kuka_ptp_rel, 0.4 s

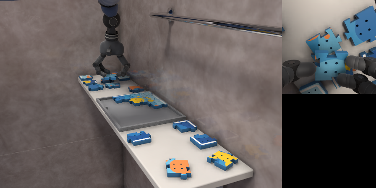R joints 99 10 -103 92 -69 9 24, 756 167 49, 2 16 -99, -86 50 6, 39, tips 0 -32 159, 15 36 162, -15 23 158. Torso joints 580. Base. Camera 392 -1073 403, 36 87 -33, 92 -38 0

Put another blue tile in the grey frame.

PTP_REL {A1 -0.65, A2 9.34, A3 1.03, A4 7.16, A5 -1.95, A6 -4.46, A7 14.22}
GRIP(24.5)
SET_middle({middle_x 0.0, middle_y -1.1, middle_z 0.0})
